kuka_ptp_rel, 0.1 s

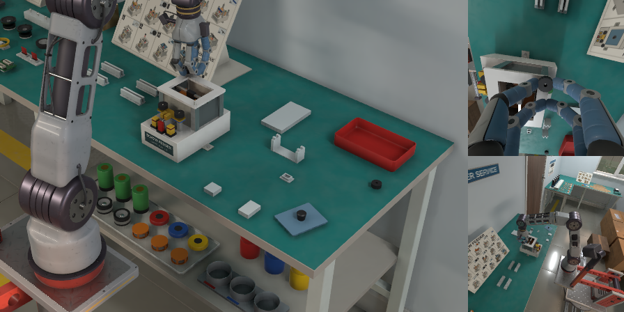R joints -10 14 95 -4 71 2, 818 72 154, 1 -7 -100, 99 16 0, 18, tips 19 -17 146, 18 17 146, -18 5 141, -18 -5 141. Torso joints 156. Base. Camera -389 -1053 1100, 62 51 -59, 64 -76 2

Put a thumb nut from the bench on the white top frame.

PTP_REL {A1 0.01, A2 -0.04, A3 0.01, A4 0.01, A5 0.13, A6 4.14}
GRIP(2.9)
